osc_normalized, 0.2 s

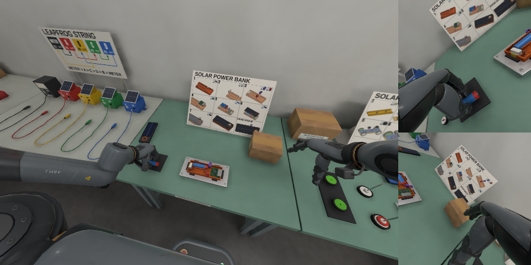R 437 -270 183, 0 0 -100, 94 34 0, 96, tips 17 -13 122, 29 106 123, 6 107 125, -18 107 121. L 412 299 36, 0 0 -100, -100 4 0, 12, tips 17 -31 123, 25 -60 125, 6 -60 124, -13 -41 58. Base. Camera 128 17 599, 66 14 -74, 21 -98 0

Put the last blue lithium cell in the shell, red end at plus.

[0.000, 0.000, 0.000, 0.000, 0.000, 0.000, -1.00, 0.000, 0.000, 0.000, 0.000, 0.000, 0.000, 0.000, 0.000, 0.000, 0.000, 0.000, 0.000, 0.014, -0.025, 0.053, 0.000, 0.000, 0.000, 1.00, 0.000, 0.000, 0.000, 0.000, 0.000, 0.000, 0.000, 0.000, 0.000, 0.000, 0.000, 0.000, 0.000, 0.000, 0.000]
